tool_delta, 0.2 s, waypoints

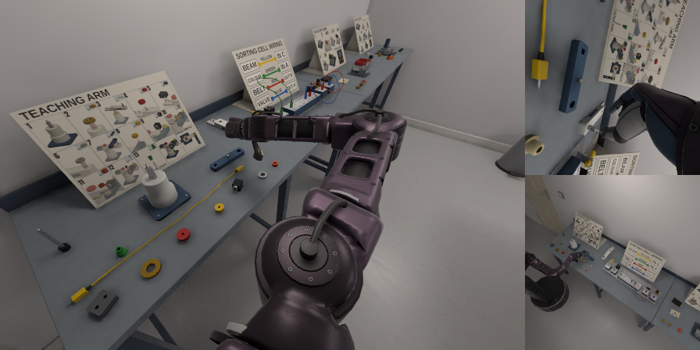R -81 384 603, 11 58 81, -99 -1 15, 16, tips 12 19 104, 12 59 106, 5 36 62, -8 34 56, -18 33 50. Base. Head -68 44. Camera 494, 0 70 72, 100 0 0

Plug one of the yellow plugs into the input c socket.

R500500500500500500499t500500500i500500500m500500500l500500500 B509512495
